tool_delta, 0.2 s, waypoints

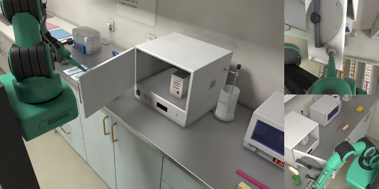R -219 517 927, 80 50 -34, 46 -87 -19, 40. Camera 804, 1 55 83, 100 -2 0

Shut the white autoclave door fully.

R496512519500503498500
